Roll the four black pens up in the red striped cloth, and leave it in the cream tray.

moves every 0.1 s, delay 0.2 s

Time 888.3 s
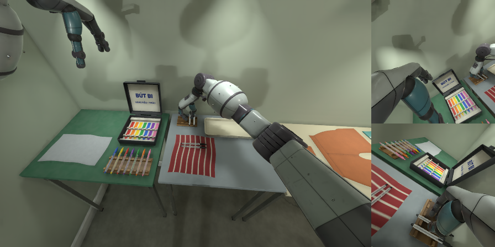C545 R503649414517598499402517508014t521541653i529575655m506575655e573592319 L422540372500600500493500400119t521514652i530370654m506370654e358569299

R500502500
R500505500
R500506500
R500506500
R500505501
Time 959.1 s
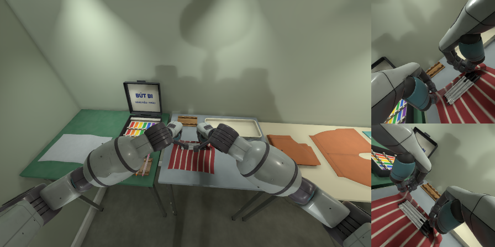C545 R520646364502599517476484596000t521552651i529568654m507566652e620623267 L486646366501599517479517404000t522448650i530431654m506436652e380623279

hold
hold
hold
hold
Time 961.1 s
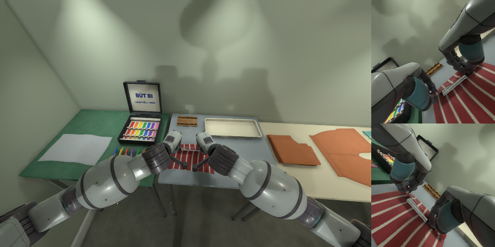C545 R519651356502595531476471592000t521552651i529568654m507566652e623627255 L486651357502595531479530407000t522448650i530431654m506436652e375627267

hold
R500500500 L500500500
hold
hold
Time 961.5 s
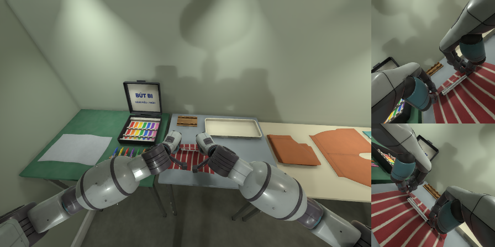C545 R519652355502595531476471592000t521552651i529568654m507566652e623627255 L486651357502595531480530407000t522448650i530431654m506436652e375627266

hold
hold
hold
hold
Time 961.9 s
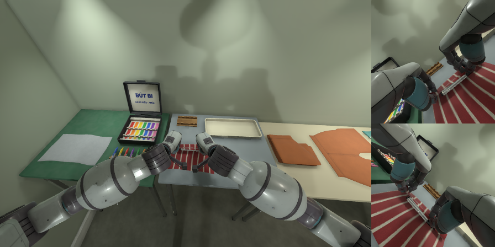C545 R519651355502595531476471592000t521552651i529568654m507566652e623627255 L486651357502595531480530407000t522448650i530431654m506436652e375627266

hold
hold
hold
hold
hold
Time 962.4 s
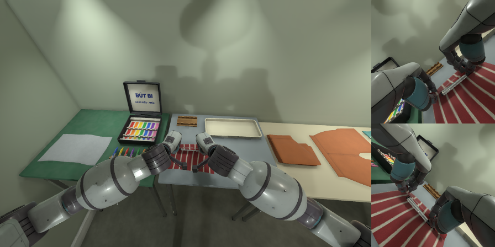C545 R519651355502595531476471592000t521552651i529568654m507566652e623627255 L486651357502595531480530407000t522448650i530431654m506436652e375627266

hold
hold
hold
hold
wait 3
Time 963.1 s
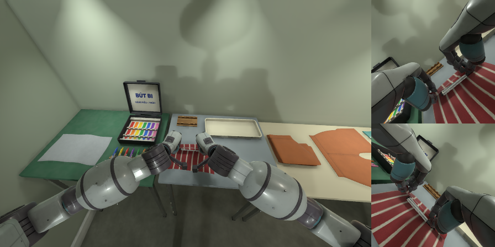C545 R519651355502595531476471592000t521552651i529568654m507566652e623627255 L486651357502595531480530407000t522448650i530431654m506436652e375627266

hold
hold
hold
hold
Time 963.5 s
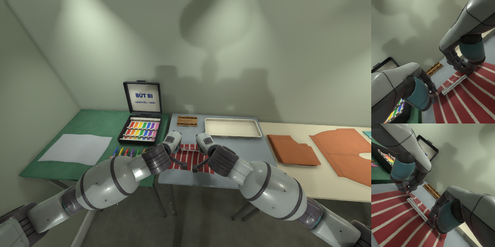C545 R519651355502595531476471592000t521552651i529568654m507566652e623627255 L486651357502595531480530407000t522448650i530431654m506436652e375627266

hold
hold
hold
hold
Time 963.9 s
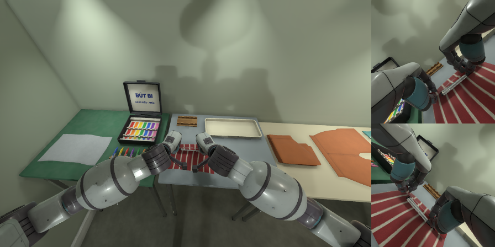C545 R519651355502595531476471592000t521552651i529568654m507566652e623627255 L486651357502595531480530407000t522448650i530431654m506436652e375627266

hold
hold
hold
hold
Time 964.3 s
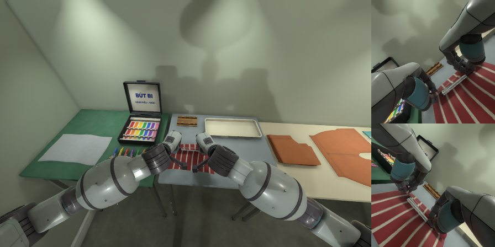C545 R519651355502595531476471592000t521552651i529568654m507566652e623627255 L486651357502595531480530407000t522448650i530431654m506436652e375627266

hold
hold
hold
hold
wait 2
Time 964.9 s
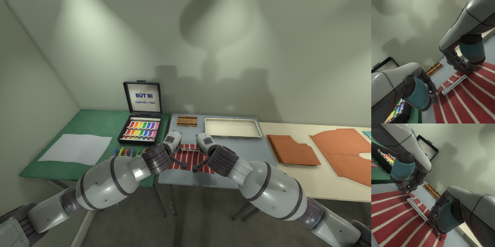C545 R519651355502595531476471592000t521552651i529568654m507566652e623627255 L486651357502595531480530407000t522448650i530431654m506436652e375627266

hold
hold
hold
hold
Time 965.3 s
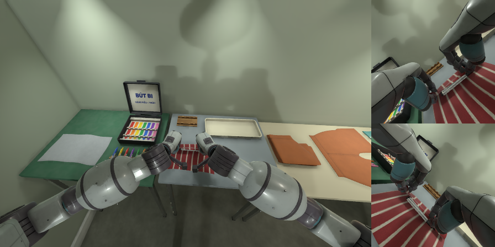C545 R519651355502595531476471592000t521552651i529568654m507566652e623627255 L486651357502595531480530407000t522448650i530431654m506436652e375627266

hold
hold
hold
hold
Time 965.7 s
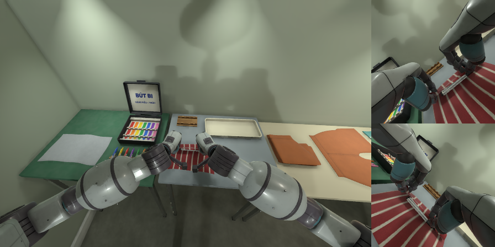C545 R519651355502595531476471592000t521552651i529568654m507566652e623627255 L486651357502595531480530407000t522448650i530431654m506436652e375627266

hold
hold
hold
hold
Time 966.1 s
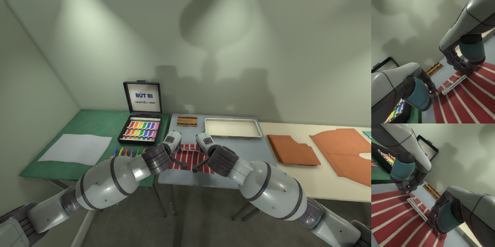C545 R519651355502595531476471592000t521552651i529568654m507566652e623627255 L486651357502595531480530407000t522448650i530431654m506436652e375627266

hold
hold
hold
hold
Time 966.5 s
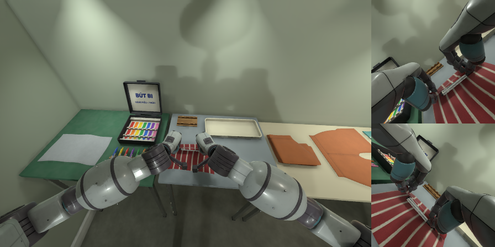C545 R519651355502595531476471592000t521552651i529568654m507566652e623627255 L486651357502595531480530407000t522448650i530431654m506436652e375627266

hold
hold
hold
hold
hold
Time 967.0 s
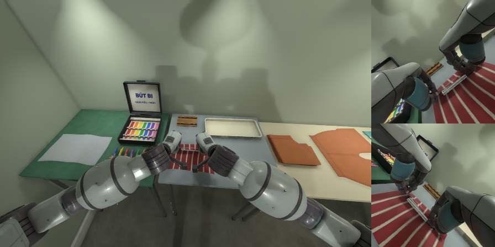C545 R519651355502595531476471592000t521552651i529568654m507566652e623627255 L486651357502595531480530407000t522448650i530431654m506436652e375627266

hold
hold
hold
hold
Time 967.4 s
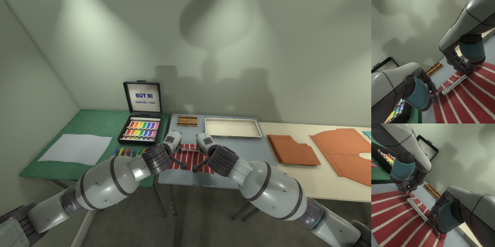C545 R519651355502595531476471592000t521552651i529568654m507566652e623627255 L486651357502595531480530407000t522448650i530431654m506436652e375627266

hold
hold
hold
hold
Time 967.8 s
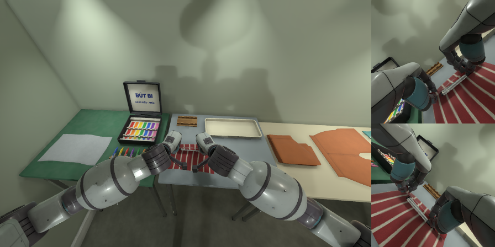C545 R519651355502595531476471592000t521552651i529568654m507566652e623627255 L486651357502595531480530407000t522448650i530431654m506436652e375627266

hold
hold
hold
hold
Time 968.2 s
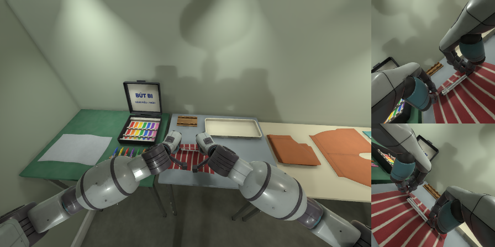C545 R519651355502595531476471592000t521552651i529568654m507566652e623627255 L486651357502595531480530407000t522448650i530431654m506436652e375627266

hold
hold
hold
hold
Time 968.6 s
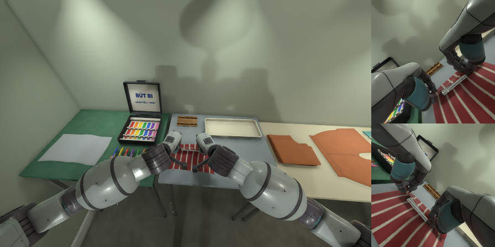C545 R519651355502595531476471592000t521552651i529568654m507566652e623627255 L486651357502595531480530407000t522448650i530431654m506436652e375627266

hold
hold
hold
hold
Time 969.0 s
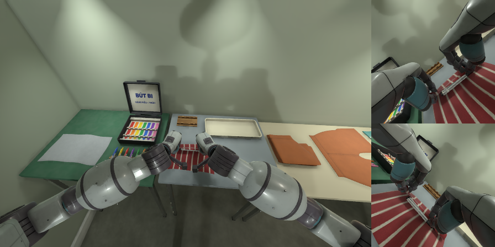C545 R519651355502595531476471592000t521552651i529568654m507566652e623627255 L486651357502595531480530407000t522448650i530431654m506436652e375627266

hold
hold
hold
R500502499 L500502499
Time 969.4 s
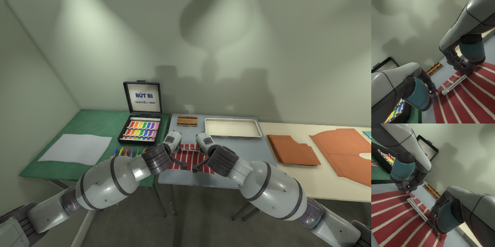C545 R519651355502595531476471592000t521552651i529568654m507566652e623627255 L486651357502595531480530407000t522448650i530431654m506436652e375627266

R500504498 L500503498
R501505497 L500505497
R501503498 L500504498
R500502499 L500503499e498498500
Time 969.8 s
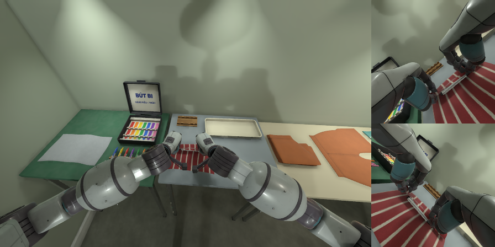C545 R519652355502595531476471592000t521552651i529568654m507566652e623627254 L486652356502595531480530407000t522448650i530431654m506436652e375627266

hold
hold
hold
hold
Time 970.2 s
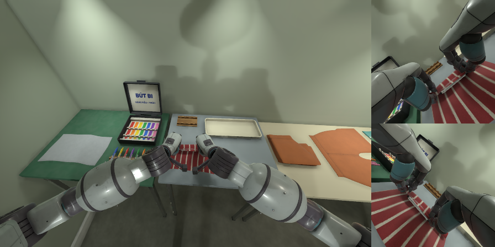C545 R519653355502595531476471592000t521552651i529568654m507566652e623627254 L486653356502595531480530407000t522448650i530431654m506436652e375627266

hold
hold
R500500499t503515494m500497499
R501499499499500500500t502506497i500494498m500502500
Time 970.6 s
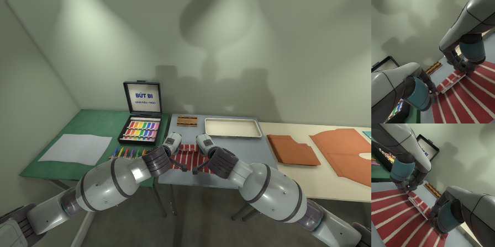C545 R519653355502595531476471592000t521552651i529568654m507566652e623627254 L486653356502595531480530407000t522448650i530431654m506436652e375627266

R501499498498500500500t501492501i500505500m499509501
Rt501485502i500510501m499513502
R500499498499500500500t501484502i500512501
R501499498498500500500
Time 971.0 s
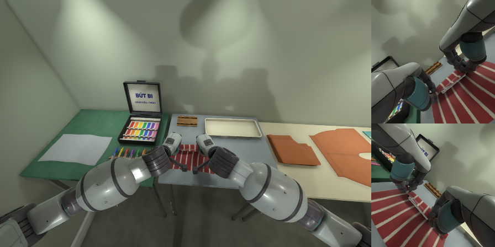C545 R520653354502596529476472593000t521550651i530570653m506571653e623627254 L486653356502595531480530407000t522448650i530431654m506436652e375627266

Rt500496500i500503500
hold
Rt500501500i500499500
hold
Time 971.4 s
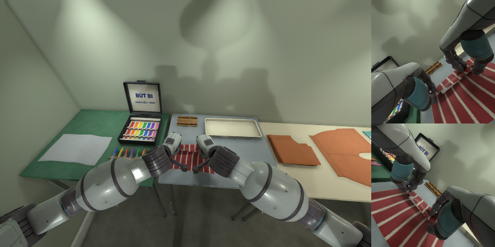C545 R520653353502596527476474593022t522537653i530579654m505579655e623627254 L486653356502595531480530407000t522448650i530431654m506436652e375627266

R500499500
R500496499499500500500
R500493498497500500500
R501490497495500500500
R503489495493500501500e504491511
R505490492491501501500
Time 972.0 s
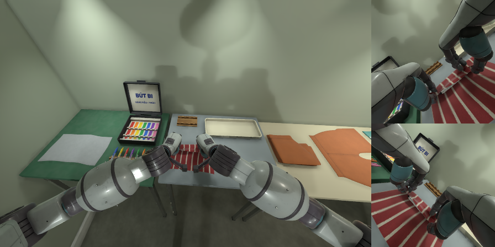C545 R520651353502597525476476594022t522537653i530579654m505579655e623626256 L486653356502595531480530407000t522448650i530431654m506436652e375627266

R505493489491501501500
R505496486491502501500
R506497484492502501500
R505498487494502500500
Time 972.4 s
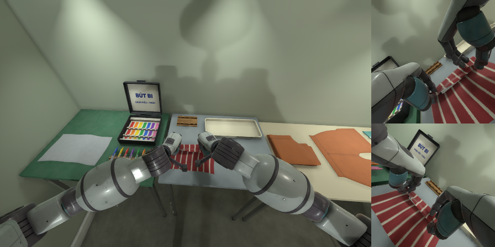C545 R522648348501599514477487596022t522537653i530579654m505579655e625623258 L486653356502595531480530407000t522448650i530431654m506436652e375627266

R504500490496501500500
hold
hold
R500500500499500500500
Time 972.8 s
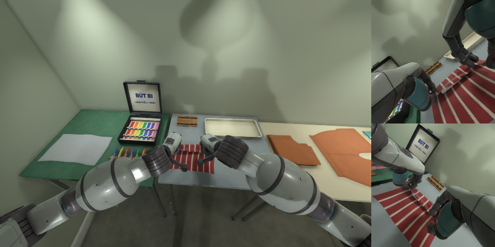C545 R524647343501600506479494598022t522537653i530579654m505579655e627622258 L486653356502595531480530407000t522448650i530431654m506436652e375627266

hold
hold
L500500499
L500499498499500500500t501492497i500507497m501498500
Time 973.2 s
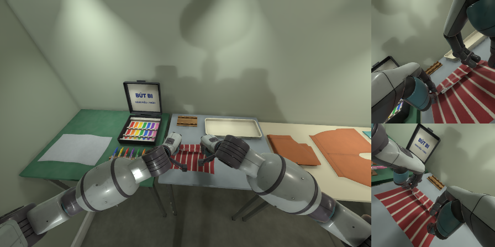C545 R524647343501600505479495598022t522537653i530579654m505579655e626622258 L486653356502595531480530407000t522448650i530431654m506436652e375627266

L499499498498500500500t500505501i500498500m500491502
L499499499t500515503i500491501m500486503
L499499499499500500500t500517503i500490501m500487502
L499499498498500500500m500493501
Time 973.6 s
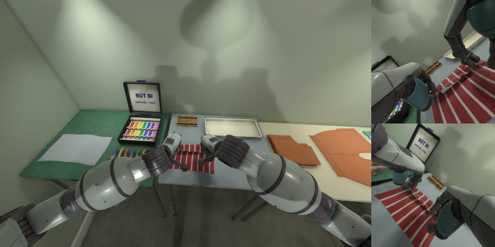C545 R524647343501600505479495598022t522537653i530579654m505579655e626622258 L485653355502596529480529406003t522452651i530428654m506428653e375626266

Lt500505500i500497500
L500499500
hold
hold
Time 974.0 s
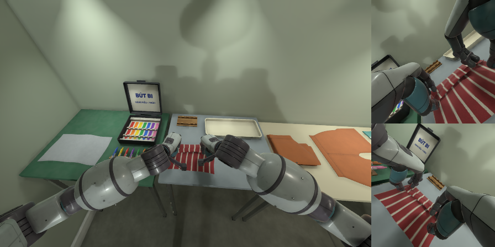C545 R524647343501600505479495598022t522537653i530579654m505579655e626622258 L485652355502596527480527406022t522464653i530421654m506421654e374626266

L500495499499500501500
L500490497497501501500
L500486496494501501500
L500485494492501501500
L501488492491503501500
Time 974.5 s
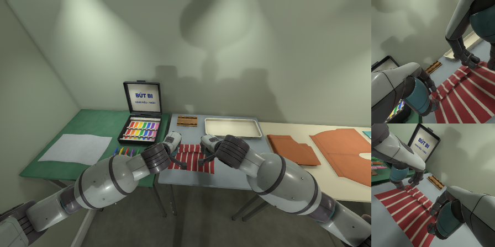C545 R524647343501600505479495598022t522537653i530579654m505579655e626622258 L485650354501597525479524405022t522464653i530421654m506421654e375625269

L503494488491505501500
L504497486492505501500e499493510
L505498485492504501500
L505499488494504501500
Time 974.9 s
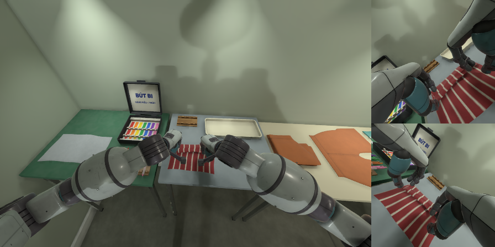C545 R524647343501600505479495598022t522537653i530579654m505579655e626622258 L486646349501599513474513404022t522464653i530421654m506421654e375622273

L504500491496503501500
hold
hold
hold
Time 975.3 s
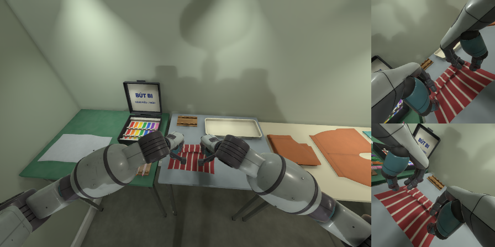C545 R524647343501600505479495598022t522537653i530579654m505579655e626622258 L488645344500600506469506405022t522464653i530421654m506421654e375622275

hold
R500500498499501500500 L500500498499500500500
R500501496498501500500 L500500496498499500500
R500501495498502500500 L500501496497499500500
R500502495498502500500 L500502496497499500500
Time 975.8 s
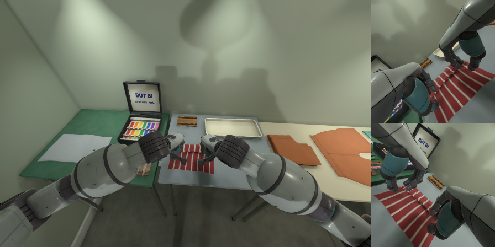C545 R524647342501600504480496598022t522537653i530579654m505579655e626622258 L487645344500600505469504405022t522464653i530421654m506421654e375622275

R500502495497502500500 L500503496497498500500
R500502495497502500500 L500503495497498500500
R500502495497502500500 L500504496497499501500
R500503495497502500500 L500504497497499501500
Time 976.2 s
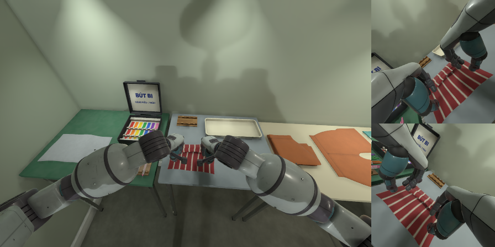C545 R524648340501600501483499598022t522537653i530579654m505579655e625623258 L488646342500600500472500404022t522464653i530421654m506421654e376622275

R500503496497502500500 L500505497497498500500
R499504496497502500500 L500505497497498500500
R500504497497502500500 L500505497497499500500
R500505498497502500500 L500505499497499500500
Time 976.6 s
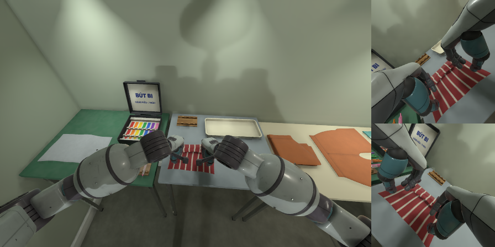C545 R524649338500600497485503599022t522537653i530579654m505579655e624624258 L487648340500600496474496404022t522464653i530421654m506421654e377623275

R500505499497502500500e498499502 L500506499497498500500
R500505498497502500500 L500506500
R500505499 L500506500499499501500
R500506499 L499507499
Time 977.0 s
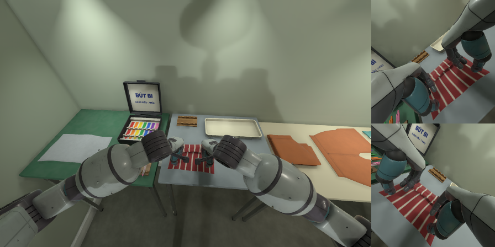C545 R524651337500600493488507599022t522537653i530579654m505579655e624624258 L488651339500600492476492403022t522464653i530421654m506421654e378624274

R501506499 L499506500500500500500
R501506499 L499506500
R500506499 L500506500
R500505500 L500506499
